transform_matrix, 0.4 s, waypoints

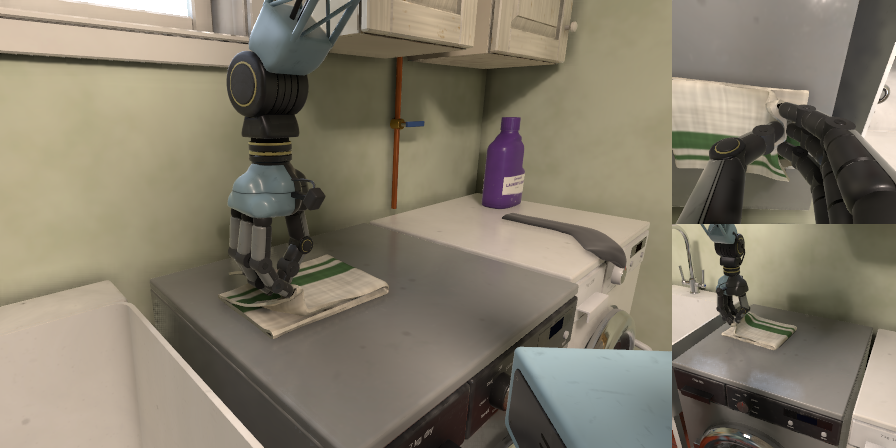R 438 488 73, 0 0 -100, -71 70 1, 1, tips 0 -12 176, 30 2 176, 0 12 179, -30 2 176. Camera -134 364 326, 96 5 -28, 5 -100 0
matrix: -0.702 -0.713 -0.004 0.438 -0.713 0.702 0.005 0.488 -0.001 0.006 -1.000 0.073; gripper: 0.001; thumb: 0.000 -0.012 0.176; index: 0.030 0.002 0.176; middle: 0.000 0.012 0.179; ring: -0.030 0.002 0.176

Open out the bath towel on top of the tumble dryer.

matrix: -0.705 -0.707 -0.060 0.506 -0.710 0.702 0.058 0.422 0.001 0.084 -0.996 0.182; gripper: 0.000; thumb: 0.000 -0.001 0.171; middle: 0.000 0.001 0.175; ring: -0.030 0.001 0.176
